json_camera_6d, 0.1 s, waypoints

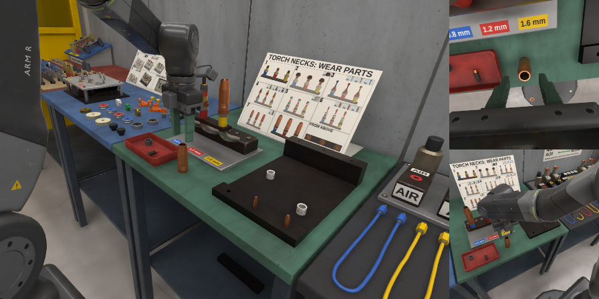R -108 -41 711, -5 89 45, 68 36 -64, 46. Base. Camera 390, 5 -89 -45
{"arm": {"position": [-0.108, -0.041, 0.711], "rotation": [0.732, -0.271, 0.626, 0.680, 0.357, -0.640], "gripper": 0.046}, "base": [0.000, 0.000, 0.000]}

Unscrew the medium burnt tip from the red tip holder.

{"arm": {"position": [-0.101, -0.085, 0.704], "rotation": [0.924, -0.128, 0.361, 0.380, 0.429, -0.819], "gripper": 0.034}, "base": [0.001, 0.000, 0.000]}
